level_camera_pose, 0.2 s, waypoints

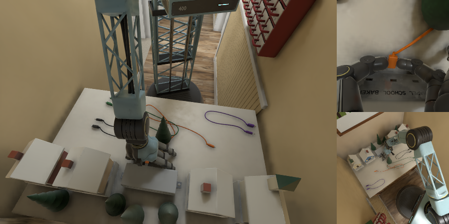R -71 671 190, 7 99 -7, 100 -8 -5, 14, tips 0 -20 157, 30 109 168, 0 17 159, -30 106 170. Base. Camera 676, 2 84 54, 100 -2 0
R482668298507599493600492495014t500500500i500500500m500500500r500500500 B500500500

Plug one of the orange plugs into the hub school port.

R482668298507600493600493495016t500499500m500501500r500502498
